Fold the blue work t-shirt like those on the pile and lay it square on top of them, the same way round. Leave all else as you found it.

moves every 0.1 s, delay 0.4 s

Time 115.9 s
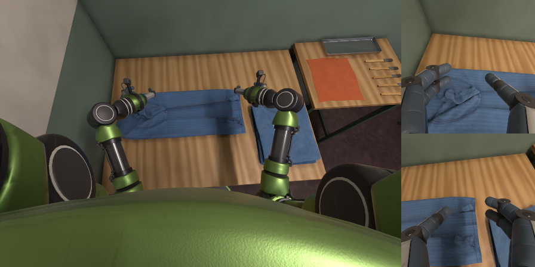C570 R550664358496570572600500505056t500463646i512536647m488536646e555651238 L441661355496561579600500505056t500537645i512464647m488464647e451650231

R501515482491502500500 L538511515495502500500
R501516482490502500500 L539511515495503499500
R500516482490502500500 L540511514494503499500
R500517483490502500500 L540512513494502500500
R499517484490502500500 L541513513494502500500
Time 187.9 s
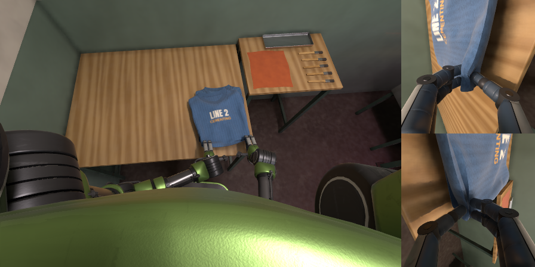C570 R561728322493558582494418557004t500490646i512511647m488510648e550646209 L508725314493558581505582443007t500511646i512488647m488486647e437651245

Rm500496498 Li500509498m500508499
Rt500504498i500496498m500496498 Lm500508499
Rt500515494i500490495m500489495 Li500503499m500508499
Rt500524488i500483491m500482491 Lm500509499
Rt500529483i500477488m500477488 Lt500485493i500510495m500510495
Lt500476488i500519491m500517491
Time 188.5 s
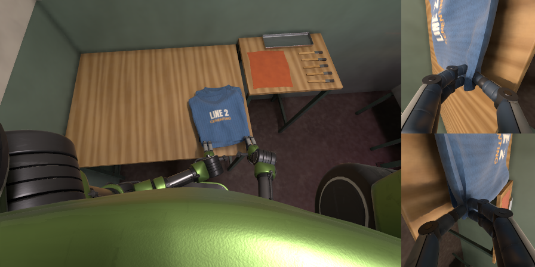C570 R561728322493557582494418557001t500489647i512507648m488507648e550646209 L508725314493558581505582443005t500513648i512493648m488490648e437651245

Lt500468481i500525487m500523486
hold
Ri500478488 Lm500523488
Lt500469482
hold
L499500500
R500500501 L499501501
R500500502 L499502502
R500500503 L500502503
R499500503 L500502504
R499500503 L499502505
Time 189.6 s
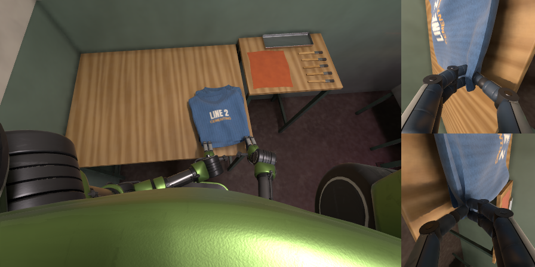C570 R561728322493557582494418557000t500492646i512506647m488505647e550646209 L508725314493558581505582443002t500512647i512494647m488493647e437651245

R499499504 L499502505
R499499504 L499501506
R499499505 L499501507
R499500506 L499501507
R500500506 L499502507
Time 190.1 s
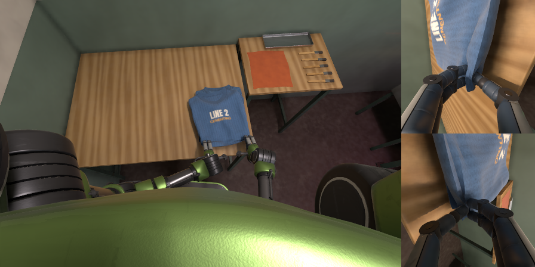C570 R561728323493558581494418557000t500492645i512506647m488505647e550646211 L508726316493558581505582443002t500512647i512494647m488493647e438651245

R500500506 L499502507
R499500505 L499501507
R499500505 L499501507
R499500504 L499500507
R499500504 L499500507
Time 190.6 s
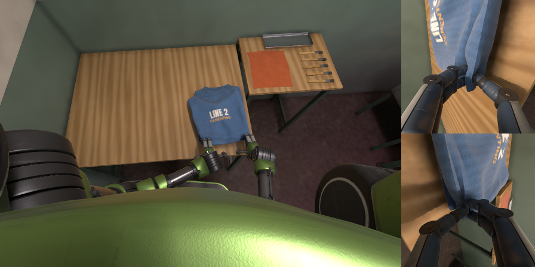C570 R561727326493557582494418557000t500492645i512506647m488505647e551647212 L508727319493558581505582443002t500512647i512494647m488493647e439651246

R499500504 L499500507
R499500504 L499501507
R499501504 L499501506
R500501504 L499501505
R500500503 L499501504
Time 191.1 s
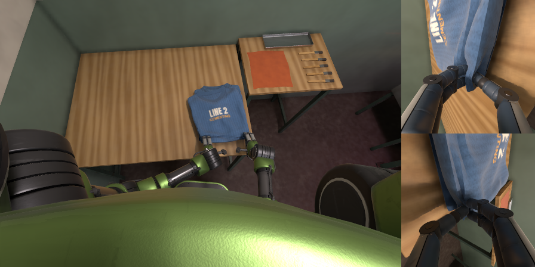C570 R561727328493557582494418557000t500493645i512506647m488505647e551647214 L507727322493558581505582443002t500512647i512494647m488493647e440651246

hold
hold
hold
R499497500 L500497500
R499494500 L500494499
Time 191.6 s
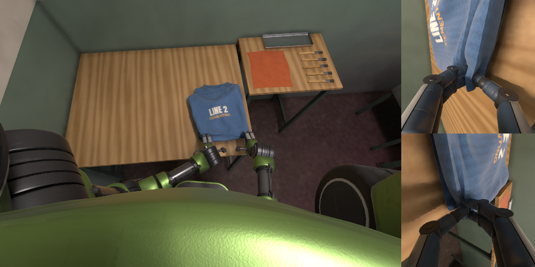C570 R561728329493557582494418557000t500493645i512506647m488505647e552648215 L507727324493558581505582443002t500512647i512494647m488493647e441651247

R499491499 L499491499
R500488499 L499489498
R500484499 L499486499
R500482499 L499483499
R500480499 L500481500
R501479499 L500479500
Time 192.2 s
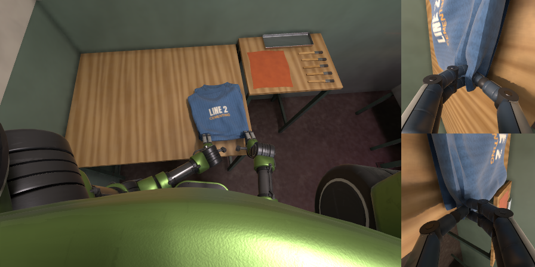C570 R561725329493558581494418557000t500493645i512506647m488504647e552647213 L507724324493558581505582442002t500512647i512494647m488493647e440651246

R500477501 L500477502
R500476504 L499476504
R499474509500500500500 L499476508
R499474512499500500500 L499476511
R498474514 L498476514499500500500
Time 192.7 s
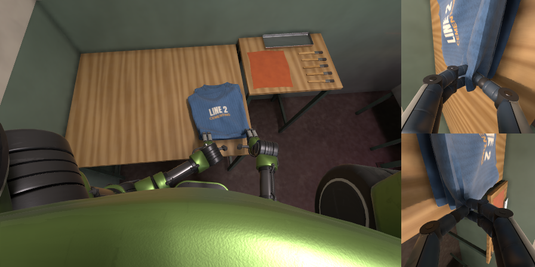C570 R561716329493558581494418557000t500493645i512506647m488504647e551647211 L507716324493558581505582442002t500512647i512494647m488493647e438651245

R498476514 L498477516
R498479514 L498479514
R499483513 L499481512
R499489508 L499487507
hold
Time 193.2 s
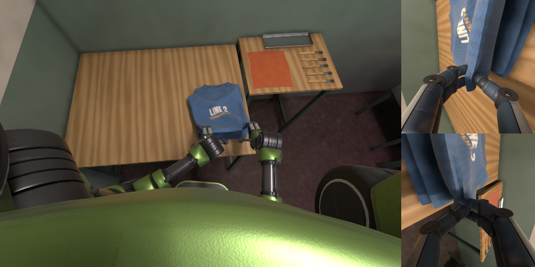C570 R560704334493559581495419558000t500493645i512506647m488504647e552648214 L507705329493559581505581442002t500512647i512494647m488493647e440651245

hold
hold
hold
hold
hold
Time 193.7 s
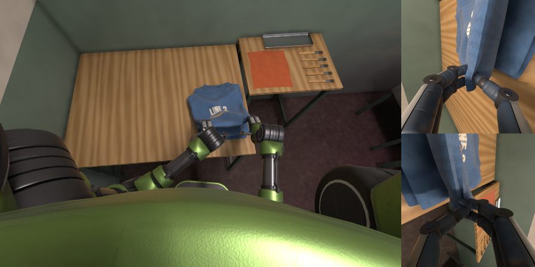C570 R560700338493558581495419558000t500493645i512505647m488503647e553648217 L506700333493559581505581442002t500512647i512494647m488493647e441651245

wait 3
R499496501 L500496501
R499492504499500500500 L500492503
R498488507 L499488506
R498487508 L498487507499500500500
R498486509 L498486509
R499484509 L498486510
R499483510 L498484511
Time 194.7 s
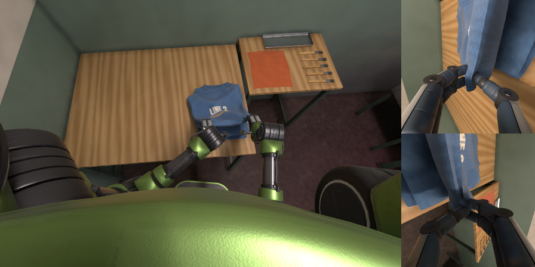C570 R560698339493559580495419559000t500494645i512505647m488503647e553649219 L506698334493559581505581442002t500512647i512494647m488493647e442651246

R498482511 L497483512
R498481512 L497481512
R498480513499500500500 L497480513
R498479516 L498479515
R497479517 L498478517499500500500
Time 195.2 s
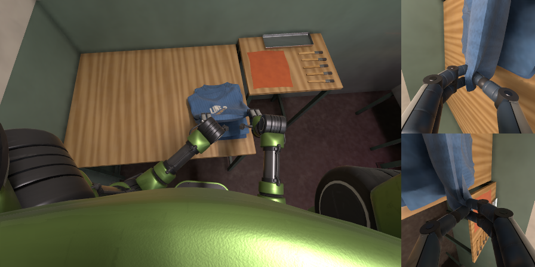C570 R559691344493559580495419559000t500494645i512505647m488503647e554650224 L505691339493559580505580441002t500512647i512494647m488493647e444651248

R497477519 L498477518
R497476519 L497476519
R497474521 L497475520
R497473523499500500500 L497474522
R497472525 L496473525
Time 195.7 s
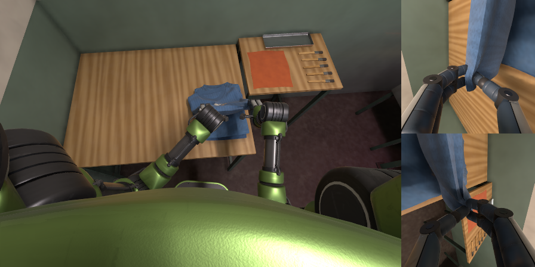C570 R558682351493560580495420560000t500494645i512505647m488503647e555651233 L505682346493560579505580440002t500512647i512494647m488493647e449651252

R497472526 L496473527499499500500
R497472528 L496472529
R496471530 L496471529
R495471531499499500500 L497471529
R495472532 L497472529
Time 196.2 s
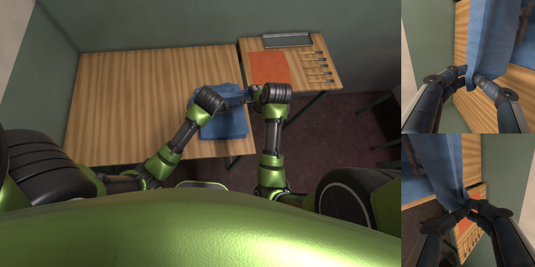C570 R557670362493561579495421561000t500494645i512505647m488503647e556651248 L503670357493561579505579440002t500512647i512494647m488493647e455650260

R495472533 L497473531500500500500
R495473533 L496473533
R495471532 L495472534499500500500
R496471532 L495472535500500500500
R495472533500500500500 L495474536
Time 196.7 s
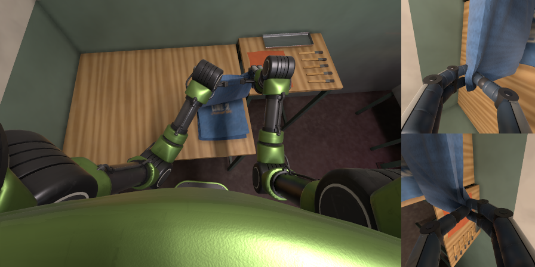C570 R555657377492562578494421561000t500494645i512505647m488503647e556648267 L502658371493561579506579439002t500512647i512494647m488493647e462647273

R494475534 L496477536
R494478534499500500500 L496480536500500500500
R495481534 L496482534
R496485533 L495485532499500500500
R497489531 L495488531
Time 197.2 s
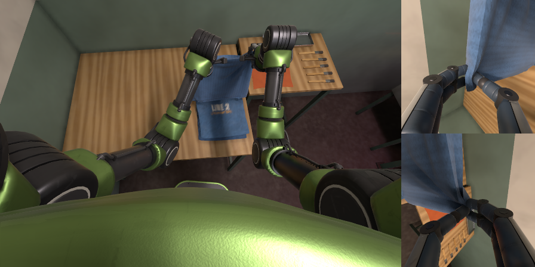C570 R553645393493562578494422562000t500494645i512505647m488503647e556640285 L500647388493562578506579438002t500512647i512494647m488493647e467640288

R497492530500500500500 L495492530499500500500
R497493529 L496494529
R497494529 L495495528
R497496528499500499500 L495494528
R496496527 L496495527
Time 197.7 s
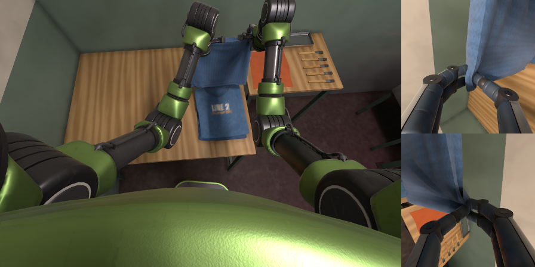C570 R552639408492563577494422563000t500494645i512505647m488503647e555630299 L498641403493563577506578437002t500512647i512494647m488493647e470631301

R496496526 L496495526
R496497524 L496497524499500500500
R497497522 L497497523
R498497520 L498497521
R498497519 L499497519
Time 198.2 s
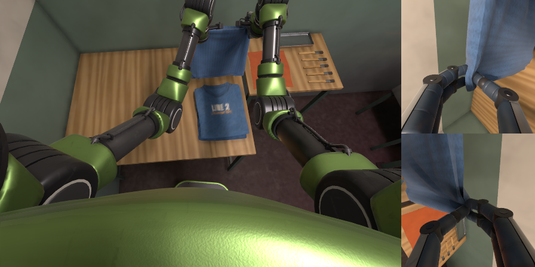C570 R550638422493564576494423564000t500494645i512505647m488503647e554620309 L497639417492563577506577437002t500512647i512494647m488493647e470623310

R498497518 L498498517
R498497515 L498498514
R499497509 L498498509
R500498503500500500500
L499498499
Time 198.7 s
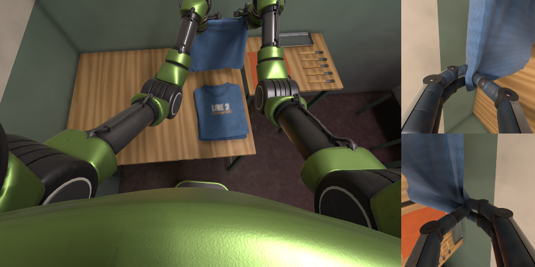C570 R549637432493564576494423564000t500494645i512505647m488503646e554611316 L496639427492564576506577436002t500512647i512494647m488493647e471615317

hold
hold
hold
hold
R499498498
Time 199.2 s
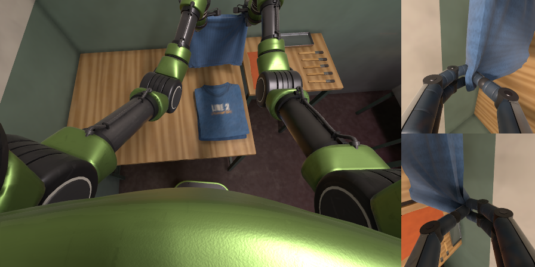C570 R549637435493564576494423564000t500494645i512505647m488503646e554608318 L496638429492564576506577436002t500512647i512494647m488493647e471613319

R499498497
hold
hold
hold
hold
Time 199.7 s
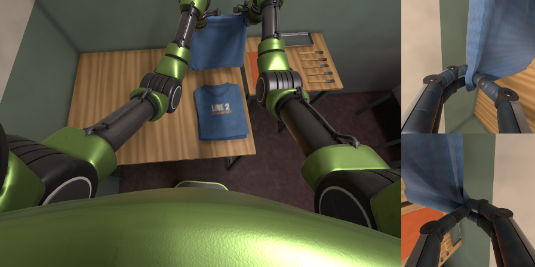C570 R549637434493564576494423564000t500494645i512505647m488503646e554608318 L496638429492564576506577436002t500512647i512494647m488493647e471613319

hold
hold
hold
hold
hold
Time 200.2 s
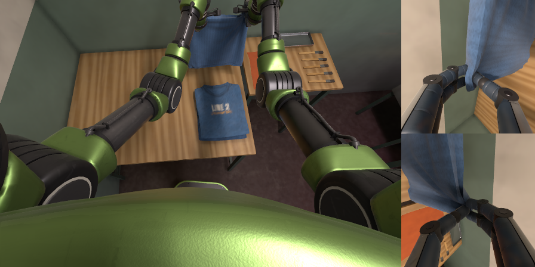C570 R549637434493564576494423564000t500494645i512505647m488503646e554608318 L496638429492564576506577436002t500512647i512494647m488493647e471613319

hold
hold
hold
hold
hold
hold
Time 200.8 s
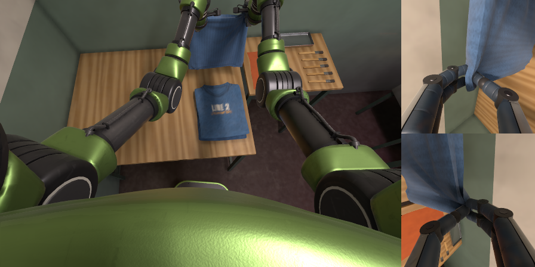C570 R549637434493564576494423564000t500494645i512505647m488503646e554608318 L496638429492564576506577436002t500512647i512494647m488493647e471613319

hold
R500501498 L500502498
R501504498 L500504498
R501506498 L500507498
R501507498 L500507498
R500507497 L501508498
R501508496 L501508497
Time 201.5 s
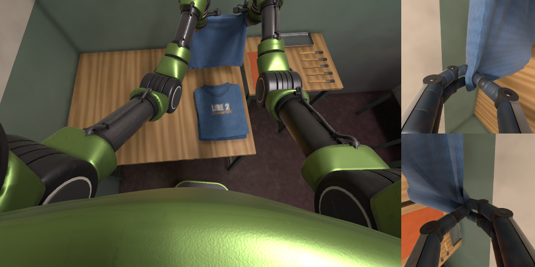C570 R549637434493564576494423564000t500494645i512505647m488503646e554609318 L496639429492564576506577436002t500512647i512494647m488493647e471613319

R501509495 L501509496
R501510495 L500509495
R500510495 L501509495
R500509495 L501509495
R500509494 L501510494
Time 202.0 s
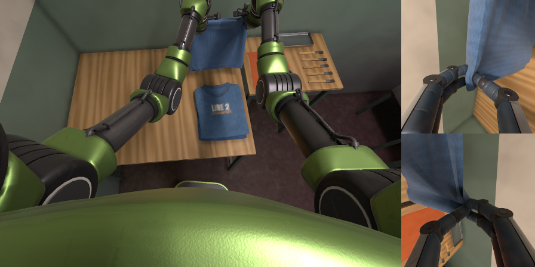C570 R550641434493564576494423564000t500494645i512505647m488503646e554610317 L496643429492564576506577436002t500512647i512494647m488493647e471614318

R501510494 L500511494
R501511493 L500512493
R501511493 L500512493
R500512492 L500512492
R500512491 L500513491499501499500
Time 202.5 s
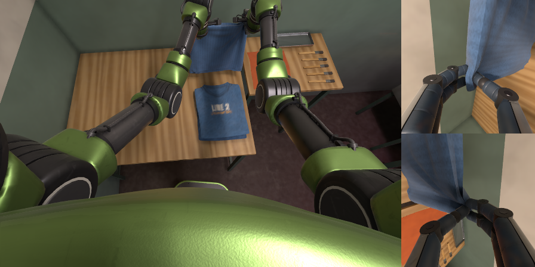C570 R550646432493564576494423564000t500494645i512505647m488503646e554613315 L497648427492564576506577436002t500512647i512494647m488493647e471617316

R500511489499500500500 L500514488
R501511486 L500513487
R501512484 L501512484
R502513483 L501513482
R502514481 L501513480
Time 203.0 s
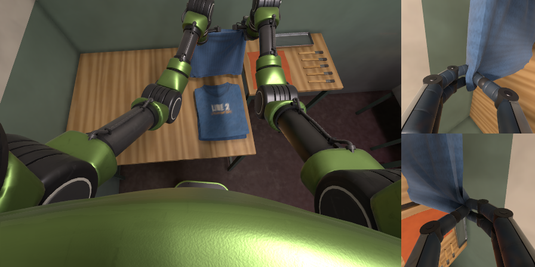C570 R551652429493564576494423564000t500494645i512505647m488503646e554617312 L497654425493565576506576436002t500512647i512494647m488493647e470621313

R502514480499500500500 L501514479499500500500
R501516479 L501516479
R501517479 L501517479499500500500
R502520477499501500500 L502519477499500500500
R502520475499501500500 L502519475498500500500
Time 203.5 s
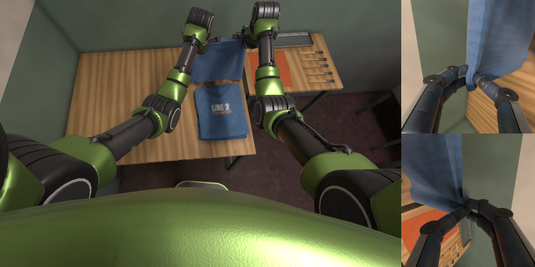C570 R552659423493565576494424565000t500494645i512505647m488503646e555625305 L498661417494565576506576435002t500512647i512494647m488493647e469627306

R502522472498500500500 L503521472
R502524470498500500500 L503523470498500500500
R502524468498500500500 L502524468498500500500
R503524467498500499500 L501524468498500500500
R503524467498500499500 L501523468498500500500
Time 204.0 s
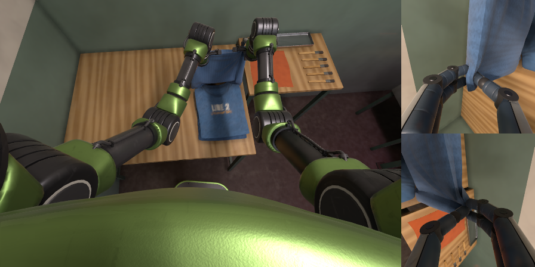C570 R552667413493566574494425566000t500494645i512505647m488503646e555633296 L499669408494567574506574434002t500512647i512494647m488493647e467634298

R503525467498500500500 L502523468498500500500
R503524468497500500500 L503524468497500500500
R504523469497500500500 L503524468497500500500
R503523469496500499500 L503524469496500499500
R503524468496500500500 L503524469496500499500
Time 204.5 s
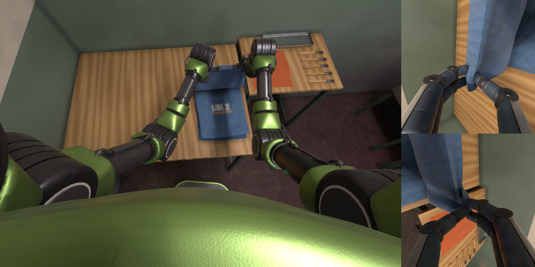C570 R554679399494569572494428569000t500494645i512505647m488503646e556641283 L500680394494569572506573431002t500512647i512494647m488493647e465641287

R503525467496500500500 L503524469496500500500
R504524467496501500500 L504524469496501500500
R503523468496501499500 L504523470496501499500
R503522469496500499500 L503523470496500499500
R502521470496500499500 L502522471496500500500
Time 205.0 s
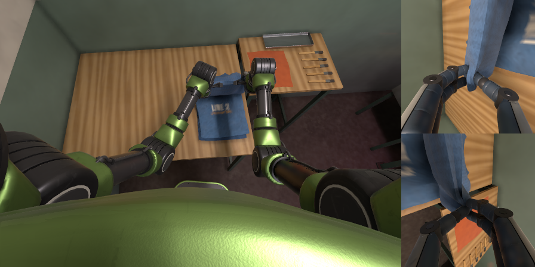C570 R555691384494573568494432573000t500494645i512505647m488503646e556646272 L502692380494573568506569428002t500512647i512494647m488493647e462645278

R501521471496500500500 L502521471496500500500
R501520472496500500500 L502519473495501499500
R502518473496500500500 L502518473495501499500
R502518474495500499500 L502518474495500499500
R502518475495500499500 L502518474495500500500
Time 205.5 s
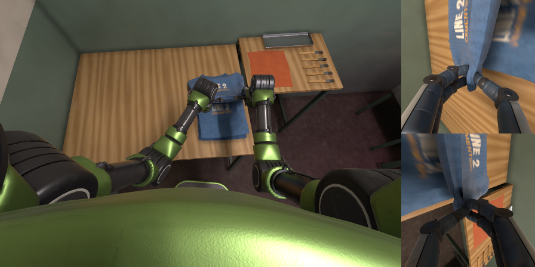C570 R557701371495577564493436577000t500494645i512505647m488503646e556649261 L503703367494577564506564423002t500512647i512494647m488493647e459648270

R502518476495500500500 L502516476495500500500
R502517478496500500500 L501515477495500500500
R502515480496500500500 L501513479496500499500
R501513481496500499500 L502512481496501499500
R501511483496501499500 L502511483496501499500
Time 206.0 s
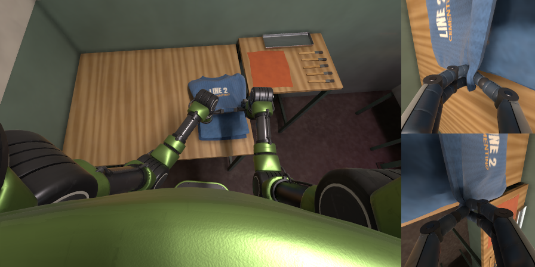C570 R558710359495581558493442581000t500494645i512505647m488503646e556650254 L504712355495581558506558419002t500512647i512494647m488493647e457649265

R501509484496501499500 L501509485496500500500
R501508485496500500500 L501508486496500500500
R501508485496500500500 L501507487496500500500
R501507487496500500500 L500507488
R501506488497500500500 L500506489497500499500
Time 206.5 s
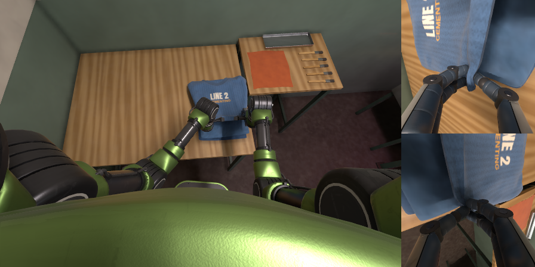C570 R559717351496585553493447585000t500494645i512505647m488503646e556651250 L505718346496585553506553415002t500512647i512494647m488493647e456650262

R501506489497500500500 L500505489497500499500
R500506490497500500500 L500505490497500500500
R500505491497500499500 L500504491497500500500
R501503492497500499500 L501503492497500500500
R501503493 L501503493497500500500
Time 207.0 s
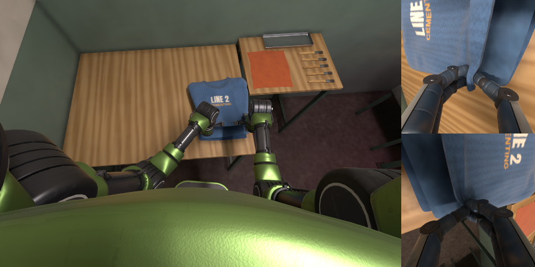C570 R559721345496588548494452588000t500494644i512505647m488503646e556651248 L506721341496588548507548413002t500512647i512494647m488493647e455650261

R500503494498500500500 L501502493497501500500
R500502495498500500500 L500502494
R500501495498500500500 L500502495498500499500
hold
hold
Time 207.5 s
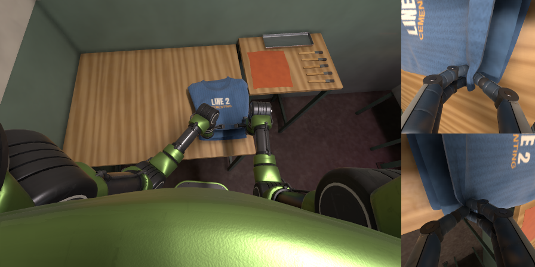C570 R560723341497590544493456589000t500494644i512505647m488503646e556651247 L506723337496590544507544411002t500512647i512494647m488493647e455650261

hold
hold
hold
hold
hold
hold
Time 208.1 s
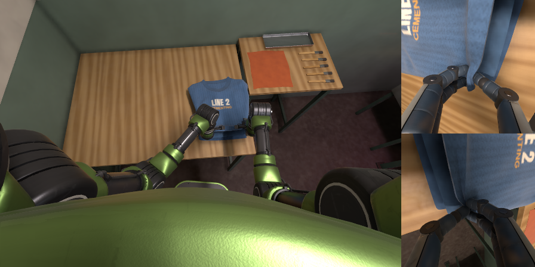C570 R560724340497591542493458590000t500494644i512505647m488503646e556651247 L506724336497591542507542410002t500512647i512494647m488493647e455650261

hold
R499498499501500500500 L500497499501500500500
R499496499502500500500 L500495498503500501500
R500493498504500500500 L500493498504500501500
R500491498505500500500 L500491498504500500500
R500489499505500501500 L499489500505500500500
R499487500505500501500 L499487500505500500500
R499486501506500500500 L499485501506500501500
R500484501506500500500 L499483501506500501500
R499482502507500500500 L499482501507500501500
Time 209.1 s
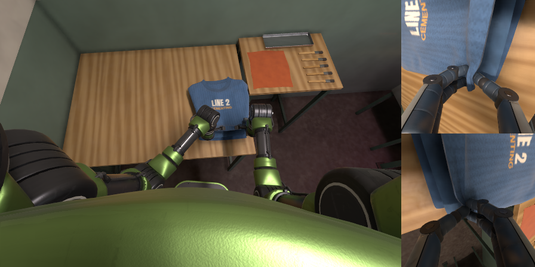C570 R560721340497588547493453588000t500494644i512505647m488503646e556651244 L507721336496588547507547412002t500512647i512494647m488493647e454651259

R499480501507500501500 L499480501507500500500
R498477502508500501500 L499477502507501500500
R499474503508500500500 L499475503508501500500
R498470506509501500500 L498471507509501501500
R497466510509501500500 L497467510510501501500
